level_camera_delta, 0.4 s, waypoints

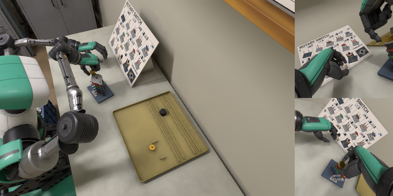R -257 676 635, 0 100 0, 75 0 66, 15, tips 16 25 125, 15 66 126, 6 45 71, -10 41 63, -22 40 57. L -235 728 778, 64 75 -16, -77 63 -14, 20, tips 15 -30 124, 21 -64 125, 4 -65 125, -12 -65 122, -27 -67 109. Base. Camera 806, 2 82 58, 100 -2 0

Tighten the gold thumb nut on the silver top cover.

R500500500500500500489t483509500i516492500m500500500r500500499l500500500 L500500500500500500501t500500500i500500500m500500500r500500500 B500500500
